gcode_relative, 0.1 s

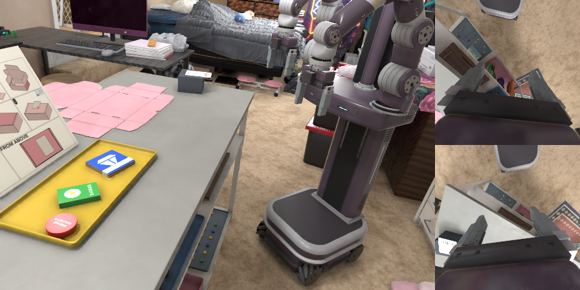R 324 -137 982, 0 0 -100, 0 100 0, 94. L 398 119 935, 0 0 -100, 0 100 0, 94. Base. Camera 1184 778 1283, -49 -73 -47, -85 51 10

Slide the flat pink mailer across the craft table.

T1 G91 G1 X-0.5 Y-0.2 Z0.1
T2 G91 G1 X-0.4 Y-0.2 Z0.2
M100 (base) 5.0 3.1 -0.6
